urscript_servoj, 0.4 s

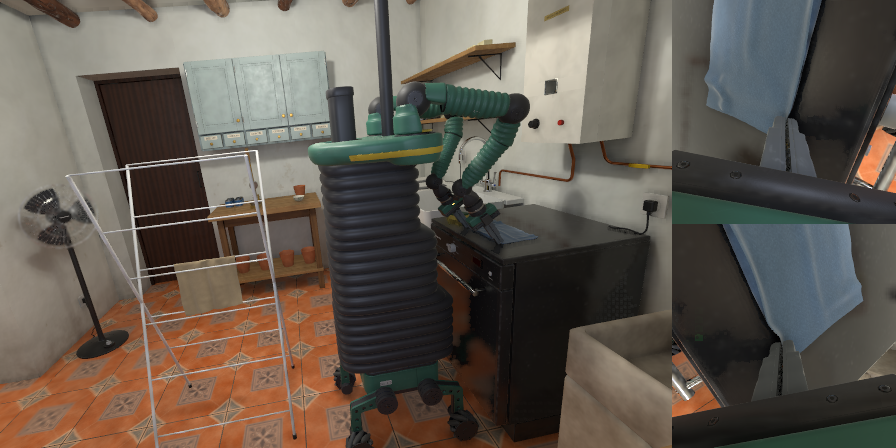R joints 14 95 22 116 -164 66 65, 409 -142 867, 54 -8 -84, 83 -12 54, 2. L joints -12 90 9 115 17 -61 -93, 404 101 867, 56 0 -83, -83 -1 -56, 2. Torso joints 909. Base. Camera -341 -1263 1340, 10 96 -27, 99 -13 -10
servoj([0.2477, 1.6572, 0.3855, 2.0212, -2.8684, 1.1499, 1.1323]) # right
rq_move(251) # right
servoj([-0.2140, 1.5691, 0.1601, 2.0152, 0.2890, -1.0692, -1.6172]) # left
rq_move(251) # left
set_torso([0.909])
set_base([0.000, 0.000, 0.0000])

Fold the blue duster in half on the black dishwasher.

servoj([0.2444, 1.6514, 0.3841, 2.0230, -2.8639, 1.1425, 1.1357]) # right
rq_move(255) # right
servoj([-0.2145, 1.5634, 0.1596, 2.0201, 0.2900, -1.0664, -1.6170]) # left
rq_move(252) # left
set_base([0.000, 0.000, 0.0002])
